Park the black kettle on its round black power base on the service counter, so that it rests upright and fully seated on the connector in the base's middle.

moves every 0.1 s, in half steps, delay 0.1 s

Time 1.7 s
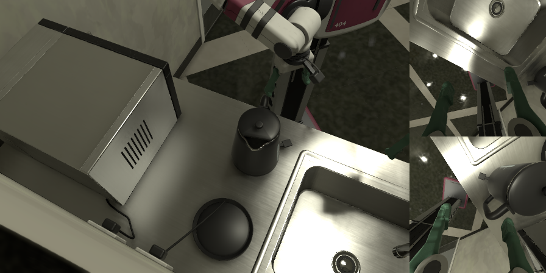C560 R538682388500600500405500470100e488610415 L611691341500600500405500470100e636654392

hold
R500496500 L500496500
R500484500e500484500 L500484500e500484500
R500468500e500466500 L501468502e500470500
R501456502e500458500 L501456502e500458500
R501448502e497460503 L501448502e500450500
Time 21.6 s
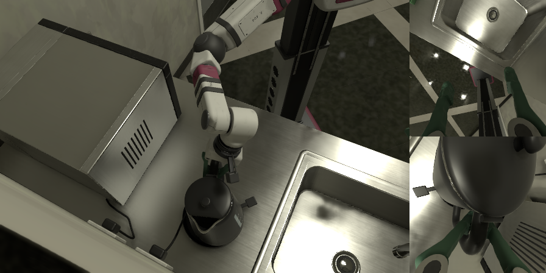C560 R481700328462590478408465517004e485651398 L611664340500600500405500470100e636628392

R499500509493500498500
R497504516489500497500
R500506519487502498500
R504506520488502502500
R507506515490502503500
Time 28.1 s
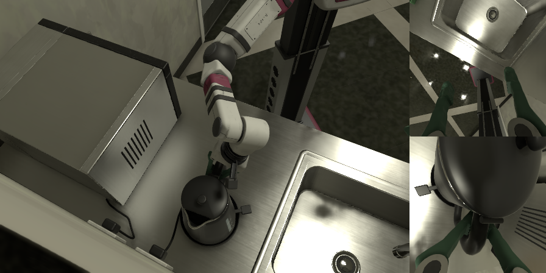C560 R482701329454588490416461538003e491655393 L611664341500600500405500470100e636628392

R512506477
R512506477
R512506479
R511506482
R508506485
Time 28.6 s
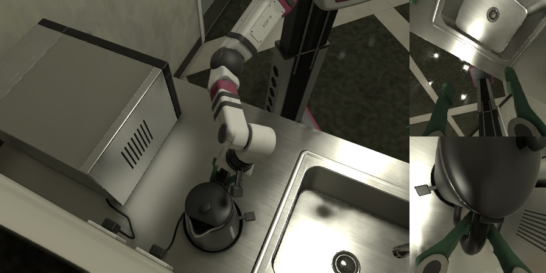C560 R485701325454588490416461538003e496656388 L611664341500600500405500470100e636628392

L499502496
hold
hold
R502502499
R503500501506498498540
R503500501504498499540
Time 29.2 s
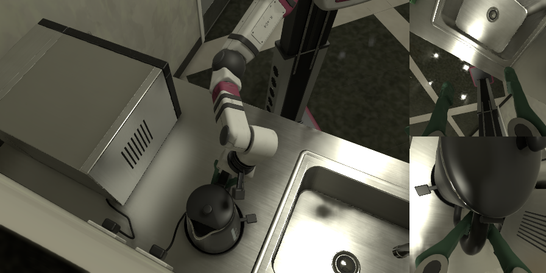C560 R486701324454588490416461538002e497656387 L611664341500600500405500470100e636628392

R503500501502498499540 L502500499
R503500501502498499540
R501500502500498500540
hold
R498500501
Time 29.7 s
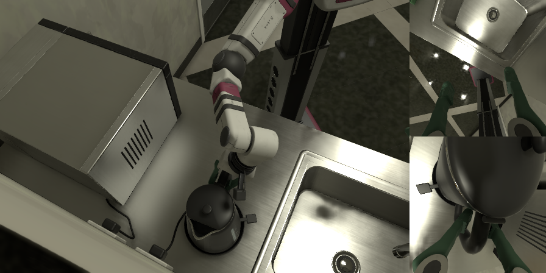C560 R486701324455589491415461536026e497656387 L611664341500600500405500470100e636628393

R498500501
hold
hold
R503496501500500500516
R510484505
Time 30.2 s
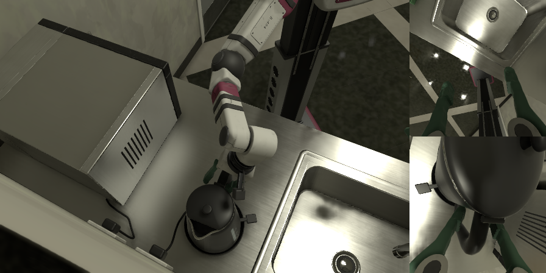C560 R486701324455589490415461536049e496656388 L611664341500600500405500470100e636628392

R519468513499500498500
R526452523498500494500
R532440534494502489500
R536436545492502482500
R534438552491500480500
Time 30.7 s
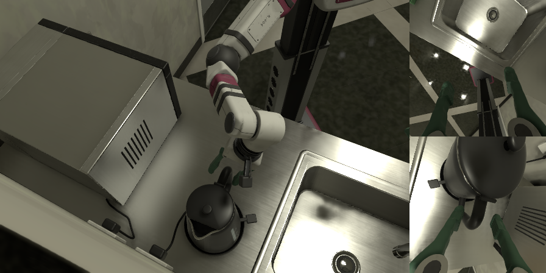C560 R491691328458590488414465537059e492652390 L611664340500600500405500470100e636628392

R524450549495500485500
R517464541499500490500
R509480522
R504494507
hold
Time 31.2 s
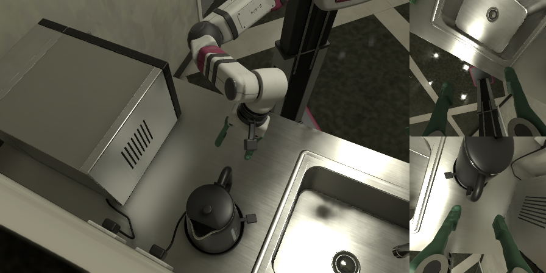C560 R497679339469593483411477539065e482641397 L611664341500600500405500470100e636628392

hold
R500500500500500500500
hold
hold
hold
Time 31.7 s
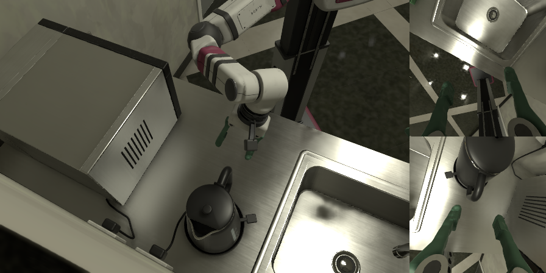C560 R498679339469594484411477539065e483641397 L611664341500600500405500470100e636628392

hold
hold
R500500500
hold
hold
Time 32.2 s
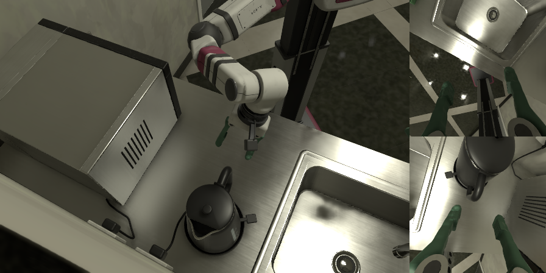C560 R498679339469594484411477539065e483641397 L611664341500600500405500470100e636628392

hold
hold
hold
hold
hold
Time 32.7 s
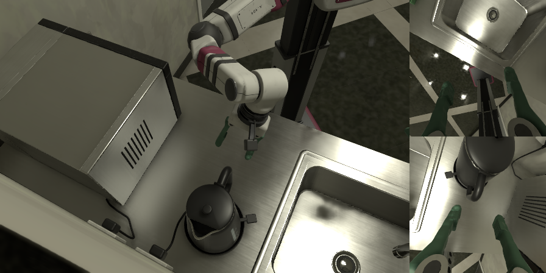C560 R498679339469594484411477539065e483641397 L611664341500600500405500470100e636628392

done
